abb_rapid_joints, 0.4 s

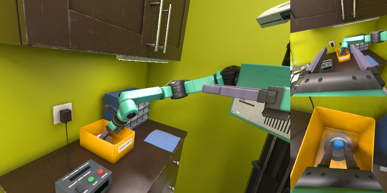R joints 59 39 -62 56 -145 61 61, 632 -336 894, 47 -37 -80, -61 -79 0, 32. L joints 1 22 14 143 -98 67 -29, 374 46 1245, 56 -83 -7, -83 -55 -6, 80. Torso joints 830. Camera 629 333 1300, -27 -93 -26, -96 25 10
T_ROB_R: MoveAbsJ [59.1,39.0,-62.2,56.1,-145.4,61.3,61.1], vmax, fine, tool0;
T_ROB_R: g_MoveTo 32.1;
T_ROB_L: MoveAbsJ [0.9,21.9,14.4,142.5,-97.9,66.8,-28.9], vmax, fine, tool0;
T_ROB_L: g_MoveTo 80.0;
Set_torso [830.1];

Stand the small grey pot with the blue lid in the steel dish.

T_ROB_R: MoveAbsJ [59.1,39.1,-62.2,56.3,-145.4,61.3,61.1], vmax, fine, tool0;
T_ROB_R: g_MoveTo 47.1;
